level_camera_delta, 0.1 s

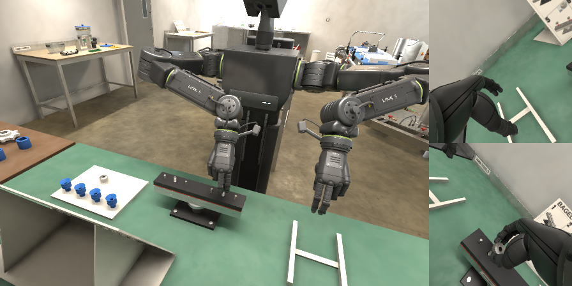R 46 407 481, 0 100 0, -19 0 -98, 19, tips 12 23 104, 20 53 105, 5 57 105, -8 36 47, -18 35 43. L 256 368 403, 0 100 0, 32 0 95, 66, tips 12 0 105, 20 -78 106, 5 -79 105, -8 -34 55, -18 -33 50. Base. Camera 537, 2 50 87, 100 -5 0

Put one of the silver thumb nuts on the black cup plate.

R501504502500500500485t502512497i499496499m500492497r500500500l500500500 L500500500500500500499t500500500i500500500m500499500r500500500l500499499
